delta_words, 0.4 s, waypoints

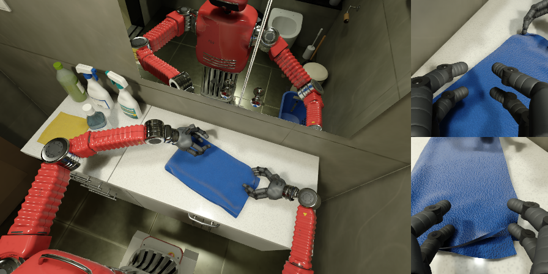R 242 878 284, -73 52 45, 56 5 83, 70, tips 18 -43 147, 18 43 147, -18 47 146, -18 -42 146. L 34 796 417, 77 61 15, 20 0 -98, 29, tips 18 22 147, 18 -22 146, -18 -22 146, -18 22 146. Camera 922, 4 87 49, 100 -5 0

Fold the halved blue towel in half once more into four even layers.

R left 4 down 1 near 5 tipaway 0 open 11t500495500i500506500m500505500r500494500 L open 1t500500500i500500500m500500500r500500500
